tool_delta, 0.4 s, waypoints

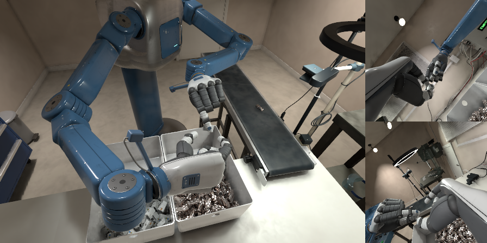R 64 406 339, 22 36 90, 97 -1 -24, 34, tips 22 28 177, 22 105 178, 9 62 106, -14 57 94, -30 56 85. L 76 424 413, 28 52 -81, 14 81 57, 3, tips 23 -48 176, 23 -80 178, 9 -64 89, -15 -61 79, -31 -59 72. Camera 745, -1 70 71, 100 2 0

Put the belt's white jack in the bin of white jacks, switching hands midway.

R501498501500500500499t500500500i500500500m500500500r500500500l500500500 L502499499500500500497t503484495i502517494m500500500r500499500l501500500
